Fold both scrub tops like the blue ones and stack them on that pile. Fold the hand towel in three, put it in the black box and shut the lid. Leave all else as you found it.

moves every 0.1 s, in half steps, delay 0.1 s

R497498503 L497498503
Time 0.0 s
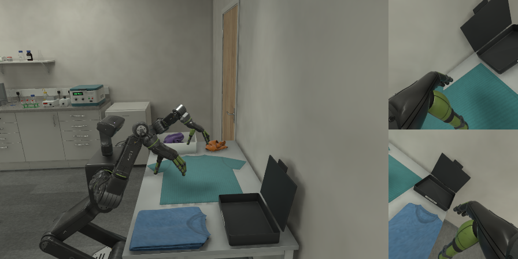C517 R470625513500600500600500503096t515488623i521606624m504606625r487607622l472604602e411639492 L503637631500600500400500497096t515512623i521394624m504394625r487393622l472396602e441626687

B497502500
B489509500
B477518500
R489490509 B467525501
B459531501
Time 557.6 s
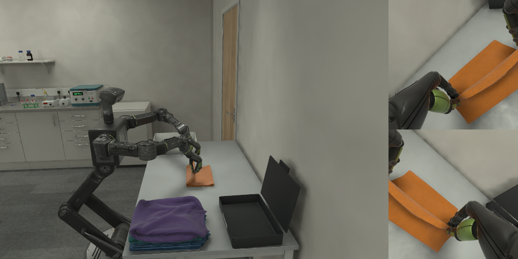C517 R498687639489599499599511508001t516538626i522553627m506554626r487547622l472549609e437625573 L498687693488599501401488506000t516464625i521449626m508450626r488453621l472451609e435624757

R545534502500500506500 L544532503500498506500
R544536503499500507500 L542536502502500507500
R540538502499500507500 L538540500502500507500
R535540500500500506500 L538540500500500506500
R525532499500500506500 L528532499499500504500
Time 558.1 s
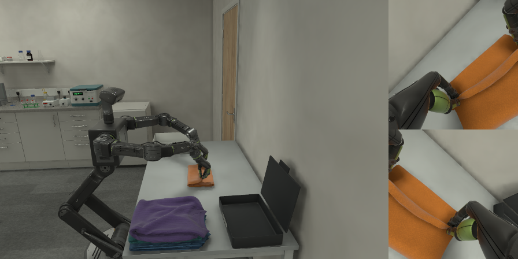C517 R510697639481598498598519508001t516538626i522553627m506554626r487547622l472549609e442631584 L510697694480598502402480506000t516465626i521449626m508450626r488453621l472451609e440631747

R514524500 L517522500500500503500
R504510501 L506510500
R500502500500500500500 L500502500
hold
hold
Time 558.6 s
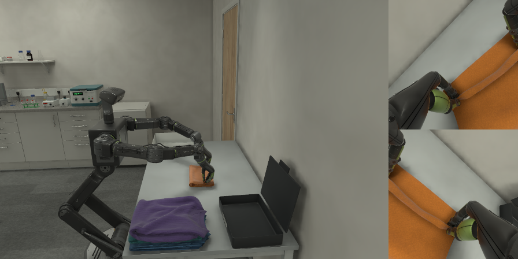C517 R514703639478598499597522508001t516538626i522553626m506554626r487547622l472549609e443635589 L514703693478597502403478506000t516465626i521449626m508450626r488453621l472451609e441635742

hold
L497498500
hold
R501500499 L500500500
R506504497499502501500 L504504501500498500500
R506506497 L506504500
hold
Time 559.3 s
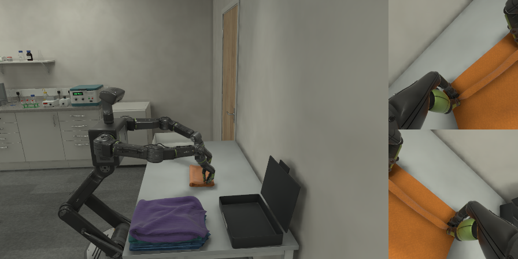C517 R515704639478597498597522507001t516538626i522553627m506554626r487547622l472549609e443636590 L515704694478597501403478505000t516465625i521449626m508450626r488453621l472451609e442636741

R499498499
hold
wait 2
Rt504543477m499488494 Lt504457478i498522489m497512494
Rt502529486i498487494m499496496r499507501l498506501 Lt502471487i499511495m496504496r499493501l498494501
Rt500502497i499507500m499509499r499516501l499517501 Lt499497497i500492500m496490499r499482502l498483501
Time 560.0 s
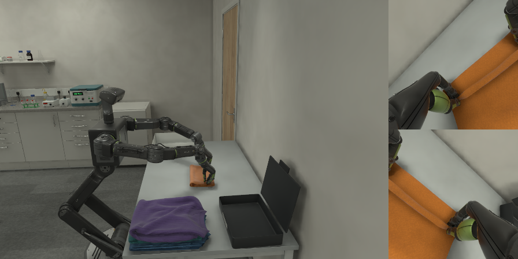C517 R516704639478597498597522507001t516538626i522553626m505554626r487547622l472549609e443636590 L515704694478597501403478505000t516465626i521449626m509450626r488453621l472451609e442636740

Rt499484499i499518499m500518500r500524500l500523500 Lt498514499i501480499m496480499r500478501l500476500
Rt500481499i500519499m500517500r500518499 Lt499517499i500480499m498481500r501486500l501483500
Rt500480500i500516499m500512500r501511499 Lt499518500i500483499m499485500r501492498l501492499
Rt500492500i500506500m500504500r501505500l501505499 Lt500507500i500494500m499494500r500494499l501495499
Rt500499500i500500499r501502500 Lt500501500m500499500
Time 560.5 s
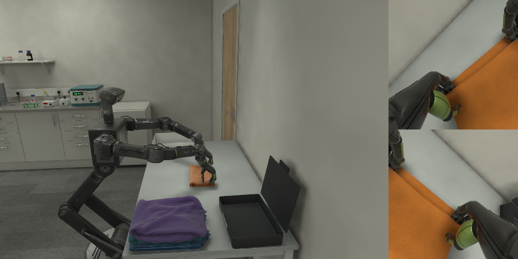C517 R516704639478597498597523507035t515522624i521572626m504572625r487571622l472572610e443636590 L515704694478597501403478505035t515478624i521428625m504429625r488432622l471429610e442636740

Ri500498500m500499500
Li500501500l501499500
hold
hold
R503498500500500489500 L503498503498500490500e500496506
R508500500502500477500 L509500503498500479500
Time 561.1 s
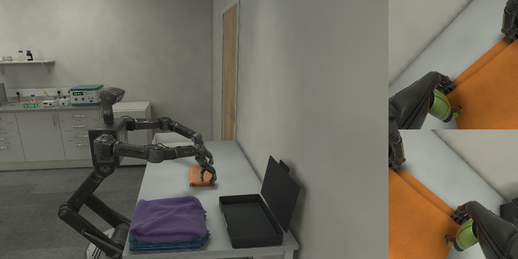C517 R516704639478597498597523507036t515521624i521572625m504572625r488573622l472575609e443636590 L515704694478597501403478505037t515479624i521427625m504427625r488427622l473425609e442636740

R514498500504498473500 L514498502499500475500
R523498499504498476500e497500492 L523496499498500476500
R534498499502500480500 L533498501498500479500
R538496500501500484500 L537498502500500483500
R533486501501500487500 L533488501498500487500
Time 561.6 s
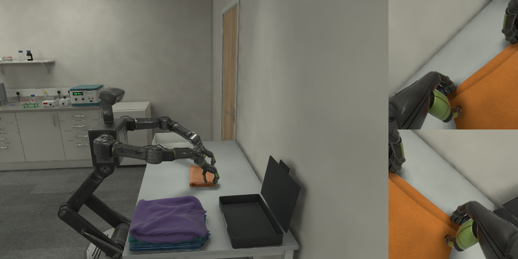C517 R522704639498600500600502508036t515521624i521572625m504572625r488573622l472575609e443636587 L522704694498600500400498506037t515479624i521428625m504428625r488427622l473425609e441636743

R524474501501500490500 L523476499498500490500
R513464501 L513464501
R504460501500500497500 L506456500
R500472500 L500468500
hold
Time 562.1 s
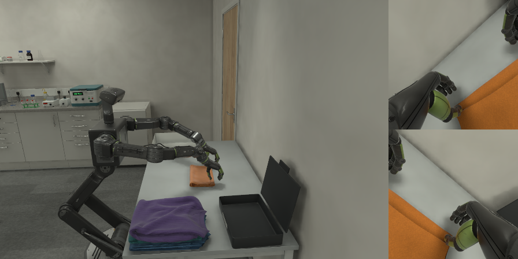C517 R529698639505600501600495508036t515521624i521572625m504572625r488573622l472575609e443635589 L528698694505600499400505506037t515479624i521428625m504428625r488427622l473425609e441634742

hold
hold
hold
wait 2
R497496500
hold
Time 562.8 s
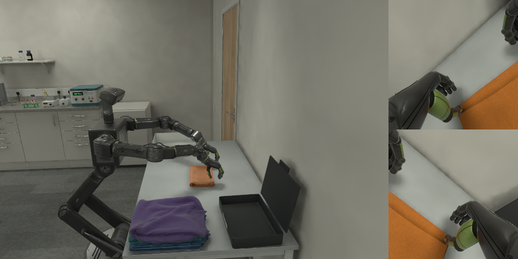C517 R529697639505600501600495508036t515521624i521572625m504572625r488573622l472575609e443634589 L528697694505600499400505506037t515479624i521428625m504428625r488427622l473425609e441634742

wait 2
R487486502t500490500i500510500m500510500r500510500l500509500 L489488497t500510500i500490500m500490500r500490500l500493500
R476474505 L479476494e500480508
R465460508499498499500 L466462490501502499500t500508500l500493500
R455454507l500503500 L454456487501504499500l500496500
R445460506500496500500e486470465 L446462490500504500500l500497500
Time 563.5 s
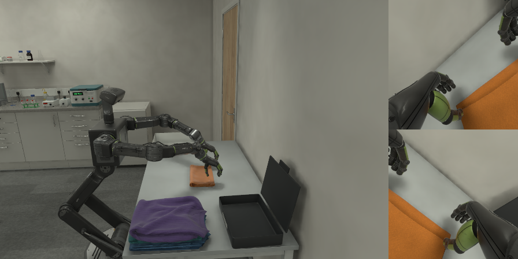C517 R525692640506600500599494508054t515512624i521581625m504582625r488582622l472583609e442631585 L525692693505600500400505506055t515488624i521418625m504418625r488418622l473418609e440630745

R438470505e485474464 L440472493500504500500
R434484503e485484466 L436484495
R431498500e485492469 L432498496
R431504500e484494468 L431504498
R435506502501498501500 L433506498
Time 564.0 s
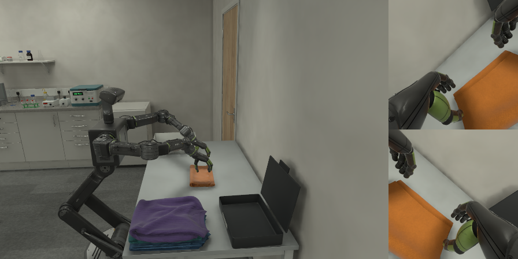C517 R509686641506600500599494510056t515511624i521582625m504582625r488582622l472585609e438625575 L509687691506600500401506509056t515489624i521418625m504418625r488417622l473415609e436625755

R448508500 L448508497
R463510498 L462510500
R480506501 L480504501
R493502502
hold
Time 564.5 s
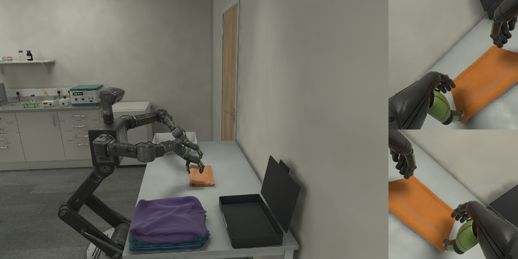C517 R497688641506600501599494511056t515511624i521582625m504582625r488582622l472585609e435626570 L497689690506600500401506509056t515489624i521418625m504418625r488417622l473415609e433625760

hold
R490506502499498499500t500505500i500495500m500495500r500495500l500495500 L490506499499502499500t500495500i500505500m500505500r500505500l500504500
R485518505500496497500t500511500m500497500 L482516496499506499500t501490500m500502500l500505500
R479532508500494497500t500504500i500496500m500496500r500496500 L476530496500508497500t500496500m500504500l500504500
R478542506501492496500t500513498i500494499m500496499 L477540495498508496500t501487498i499506499m500503499e497520506
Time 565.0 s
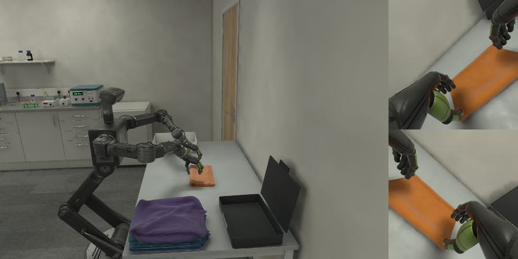C517 R495691642506600501599494512049t515515624i521578625m504579625r488579622l472581609e435627570 L495691690506600499401506511049t515485624i521421625m504421625r488421622l473418609e433626761

R479550505501492496500t500498500i500499500m500498500e500526497 L479548496498508496500t500502500i500501500m500502500
R486550500500494497500i500501500 L484548499
R492540500 L490538499500502500500
R496530499 L496528499
R497514500 L497514500i500499500
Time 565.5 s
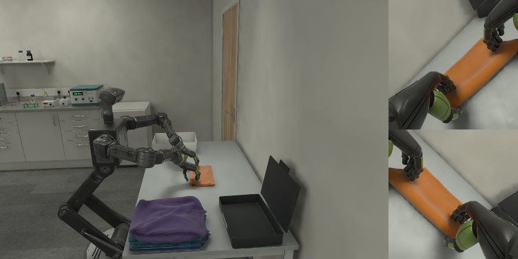C517 R492703643509600501598491518044t515518624i521577625m504577625r488578622l472580609e435634569 L491703689508600498402508516045t515483624i521424625m504423625r488422622l473420609e432633762

hold
hold
hold
hold
L500498500
R500498500 L501496501
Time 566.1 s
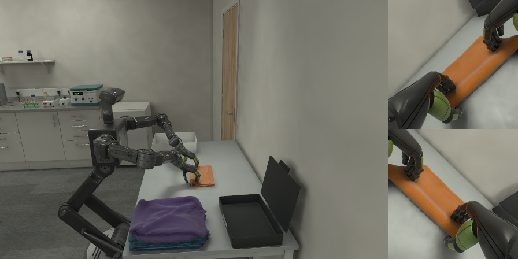C517 R491705643509600501598491518045t515517624i521577625m504577625r488578622l472580609e435635569 L491705689508600498402508516046t515483624i521423625m504423625r488422622l473420609e433634762

L500496500
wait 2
R499500499 L499500499
R499502499 L499502499
R500504500 L500504500
R500506500 L499506501
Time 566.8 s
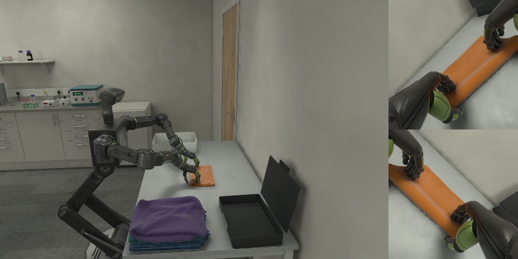C517 R492705643509600501598491518045t515517624i521577625m504577625r488578622l472580609e435635569 L491705689508600498402508516046t515483624i521423625m504423625r488422622l473420609e433634761

R499506501 L497506500
R497506500m500501500 L497506500
L499506499
R499504499 L500506500
hold
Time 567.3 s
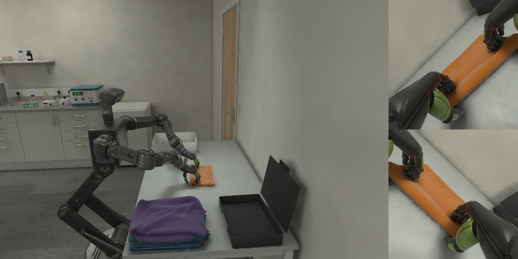C517 R492707643509600502598491518045t515517624i521577625m504577625r488578622l472580609e435636570 L491706689508600498402509516046t515483624i521423625m504423625r488422622l473420609e433635761

R500506500 L497504500
hold
Rm500502501
hold
Li499500501m500499501
hold
Rt500505500i500496500m500496500r500495500l501494500 Lt500495500i500505500m500504500r500505500l500504500
Li500506500m500505500
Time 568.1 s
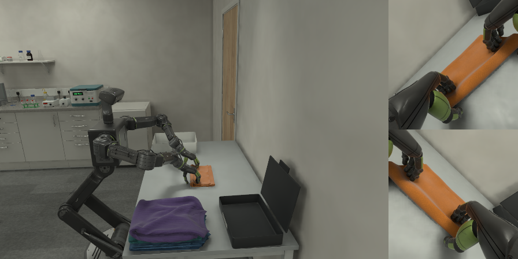C517 R492707643510600502598490518045t515517624i521577625m504577625r488578622l472580609e435637570 L492707689509600498402509516046t515483624i521423626m504423625r488422622l473420609e433636761

Ri500496500m500496500r500495500 Li500506499r500505500l500504500
Rt500504500i500496500m500496500r500495500l500495500 Lt500496500i500506500m500505500r500505500l500504500
Rt500504500i500496500m500496500r500495500l500495500 Lt500497500i500506500m500504500r500505500l500504500
Rt500504500i500496500m500496500r500495500l500495500 Lt500497500m500504500r500505500l500504500
Rt500504500i500496500m500496501r500495500l500495500 L496506502t500496500i500506499m500504500r500505500l500505500
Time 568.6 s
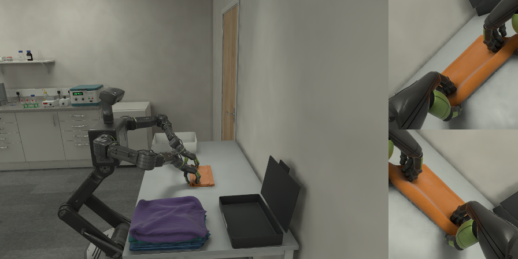C517 R493707643510599502598490518033t515524624i521572625m504571625r488570622l473571609e435637570 L492706689509600498402509516033t515477624i521429626m504429625r488430622l472427609e433636761

Rt500504500i500495500m500496501r500495500l500495500 Li500507499m500504500r500505500l500505500
Rt500504500m500496500r500495500l500495500 Lt500496500m500504500r500505500l500505500
R493508499t500505500i500495500m500495500r500494500l500495500 Lt500496500i500505500m500504501r500505500l500505500
Rt499505500i500495500m500495500r500494500l500495500 Lt499496500i500505500m500504501r500506500l500505500
Rt499505500i500495500m500495500r500494500l500495500 L496508502t499495500i500505500m500504500r500506500l500506500
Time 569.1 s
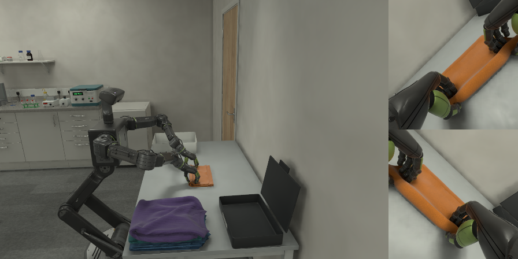C517 R492707643510599502598490518025t516528625i521568625m504567625r488564622l473564609e435637570 L492706689509600498402509516025t516473624i521434625m504434625r488436622l472433609e433636761

Rt499506500i500494500m500494500r500494499l500495500 L496508502t499495500i500507500m500506500r500506500l500506500
Rt499507499i500493499m500499499r500494499l500495500 Lt500494500i500507500m500506500r500506499l500506500
Rt499508499i500492499r500494499l500495500 Lt500493500i500508500r500506499l500506500
Rt499508499i500492499r500495500l500495500 Lt500493499i500509499m500506499r500506499l500506500
Ri500498499r500494500l500495500 Lt500492499i500505498m500502499r500505500l500506500
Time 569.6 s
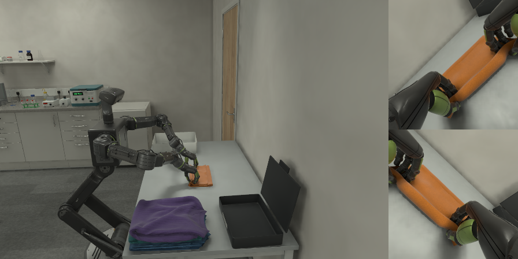C517 R492707643510599502598490518015t516534625i521564626m504564625r488557622l472556609e435637570 L492706689509600498402509516015t515469625i521439627m504439626r487445622l472443610e433636761

Rt499507499m500501501r500494499l500495500 Lt501495499i499507498m500502499l501503500
Rt499504499i500495499r500501499l500502500 Lt501491498i499508498m500503499
Rt499508497i500492498m500499500l500507500 L494508503501500501500t502488496i499511497m500504499
Rt500511496i500490498 Lt502486496i499512497
Rt500512496i499490498m500498500r500499499 Lm500504498
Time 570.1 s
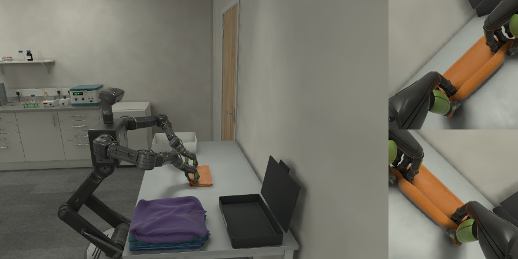C517 R492707643510599502598490518011t516537625i521563626m504564625r487557622l472556609e435637570 L492706689509600498402510516009t515465625i521442627m504440626r487447622l473447610e433636761

Rt500512496i499490498m500498500 Lt501487496i499511496
Rt501522491i499485495m500495499r500497499 Lt502477491i499517493m501508497r500502499l500501500
R496506496t503534482i499478491m500492497r501496498 L496506504t504465482i499523489m501511495
Rt504536480i499477490m500491496r501495498 Lt505462480i498525489m501512495
R494506497
Rr500497499 L496504504
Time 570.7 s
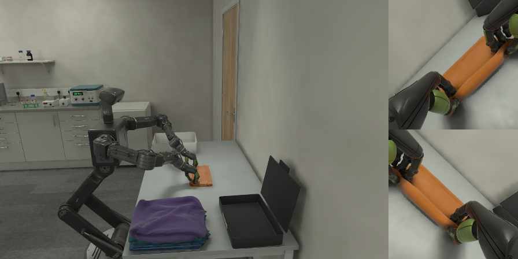C517 R492706643510599502598490518005t518541624i524560626m504562624r488556621l472559609e435637570 L492706689509600498402509516005t516462624i521444626m504442625r487448622l473448610e433636761

Rr500497499 Lr500503500l500501500
Rl500499500 Lt504463480i497525489m500512495
L496506502
Rm501492497 Lr501503499
R496500499 L497500503t504462479i497526488m501512494r501503499l500501500
R497492500t501535480 L497494503
R497482500 L499482504
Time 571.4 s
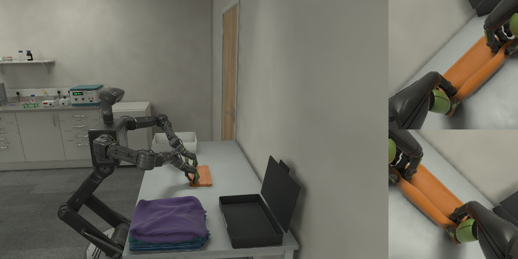C517 R492706643510600502598490518005t519541624i526560626m505562624r487555621l472558609e435636570 L492706689509600498402509516004t516462624i521444627m503443625r487449622l473449610e433635761

R499472499t501535480 L500472503m501512495
R500464497 L503464503
R503460497501500501500 L503462503501500501500
R504460498r501497499e500472500 L503462503t504461479l500501500e500474497
R504462498 L503464503r500503499e499472501
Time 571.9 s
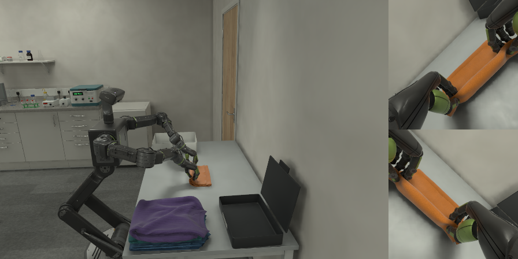C517 R493699643508600502598491518005t520541624i526560626m505562624r487555621l472558609e434633569 L493699690508600498402508516003t517462624i522445627m504444625r487450622l473450610e432632762

R503466500 L501468501
R501476499 L501476501
R499484499 L501486501
hold
hold
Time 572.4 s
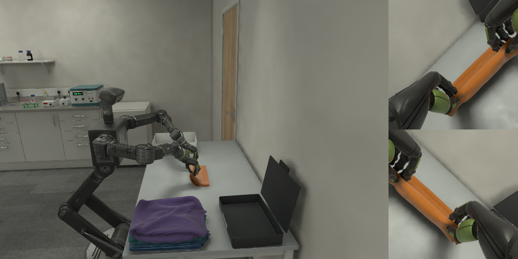C517 R494692642508600502598492518005t520541624i526560626m505562624r488555621l472558609e434628568 L493692690508600499402508516003t517462624i522444627m504444626r487451622l473451610e432627762

hold
R503490500 L501488501
R507478498 L507478501
R514466500500500497500 L516466501500500497500
R521460501 L520460499500500494500
R528458502500498497500 L525456499500498494500
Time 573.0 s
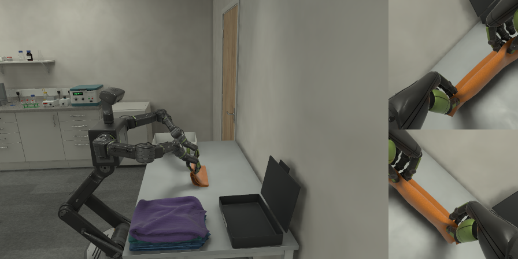C517 R495688642509600502598491518005t520541624i526560626m505562624r488555621l472558609e434626569 L496688690508600499402509516003t517462624i522444627m504444626r487451622l473451610e432625762

R531458502500498494500 L528454499498498496500
R531458499501500493500 L530458498498500496500
R532462498 L531462499500502494500
R535464498501500496500e505484513 L534464502498500493500e505486489
R537466499501500493500 L537468502498500493500e505488489
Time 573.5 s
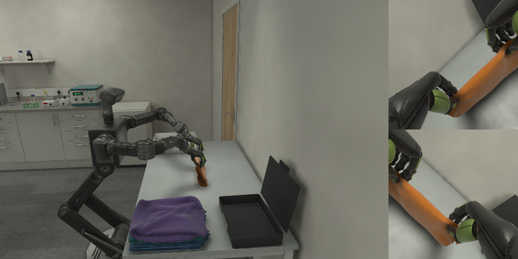C517 R504678642512599502598487518005t520541624i526560626m505562624r488555621l472558609e435622571 L504678690513599498402513516003t517462624i523444627m504444626r487451622l473451610e433621760

R531474499501500493500 L531476502500500494500e505492489
R521484501 L523482499
R510492501500500497500 L510490501500500497500m500512494
R501494499
hold
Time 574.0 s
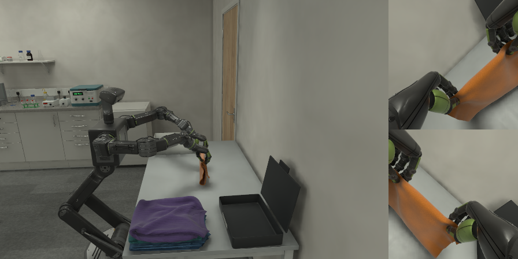C517 R512673643516599503597484518005t520541624i526560626m505562624r488555621l472558609e436620573 L512672690517599497403517516003t517462624i523444627m504444626r487451622l473451610e434619757

hold
hold
R499496499 L500494500
R499486499e501490501 L499484501e503488497
R497470500e501474501 L497470500e501472499
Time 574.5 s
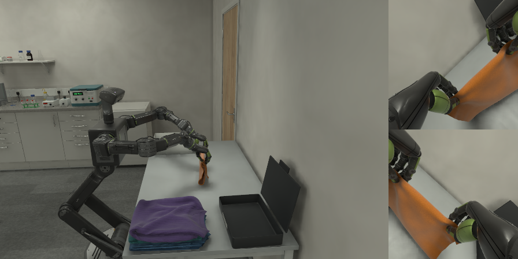C517 R512672643517599503597483518005t520541624i526560626m505562624r488555621l472558609e436620573 L512672690517598497403517516003t516461624i522444627m503444626r487451622l473451610e434619757

R497454500e501458501 L497456500e501458499
R497446500e500452503 L497448500e500454497
R499446499e500456503 L497446500e500456497
R497454500e501464501 L497454500e501464499
R497456500e501462501 L497456500e501462499
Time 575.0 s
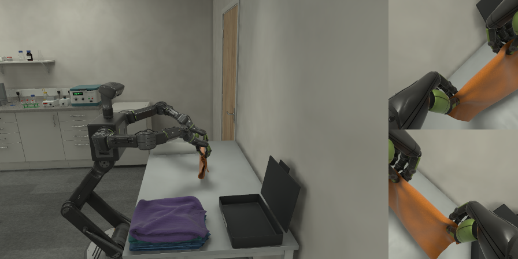C517 R512661643517599503597483518005t520541624i526560626m505562624r488555621l472558609e436610573 L512661690517598497403517516003t516461624i522444627m503444626r487451622l473451610e434609757

R499456499e501460501 L499456501e501460499
R497458500e501460501 L499458501e501460499
R497456500e501458501 L497456500e503458497
R497462500e501460501 L496462502e503460497
R497474500e503470503 L496476502e503472497
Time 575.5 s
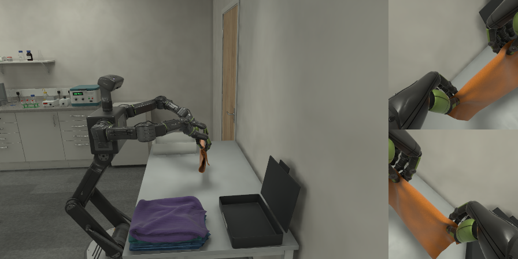C517 R512650643517599503597483518005t520541624i526560626m505562624r488555621l472558609e436598573 L512649690517598497403517516003t516461624i522444627m503444626r487451622l473451610e434597757

hold
hold
L497496500
hold
hold
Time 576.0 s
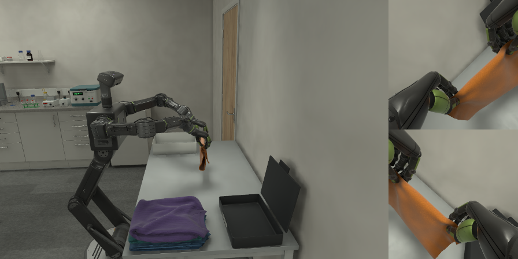C517 R512647643516599503597483518005t520541624i526560626m505562624r488555621l472558609e436595573 L512647690517599497403517516003t516461624i522444627m503444626r487451622l473451610e434594758

hold
hold
B500497500
B501492500
B503485501
B504477501
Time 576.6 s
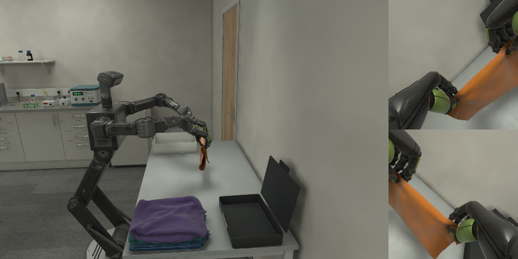C517 R512647642517599503597483518005t520541624i526560626m505562624r488555621l472558609e436595572 L512647689517598497403517516003t516461624i522444627m503444626r487451622l473451610e434594756

B505470501
B506464501
B507459502
B508454502
B509449502
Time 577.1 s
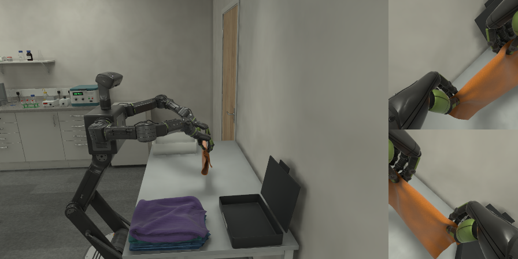C517 R515647625517599503597483518005t520541624i526560626m505562624r488555621l472558609e440595555 L515647672517598497403517515003t516461624i522444627m503444626r487451622l473451610e437594740

B510444503
B510441503
B511438503
B511436502
B511434503
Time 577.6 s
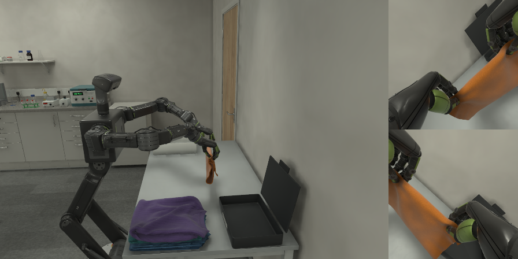C517 R521647597517599503597483519005t520541624i526560626m505562624r488555621l472558609e447595526 L520647644517598497403517514003t516461624i522444627m503444626r487451622l473451610e442594710

B511434503
B512434503
B512435502
R499498499 B511437503
B510439503
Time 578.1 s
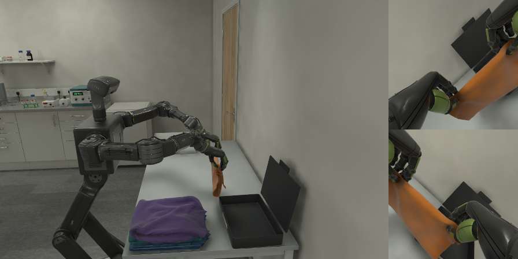C517 R529647563517599503596483520005t520541624i526560626m505562624r488555621l472558609e455595492 L527646610517598498402517513003t516461624i522444627m503444626r487451622l473451610e448594676

B510442503
B509447502
B508451502
B507456502
B507462502
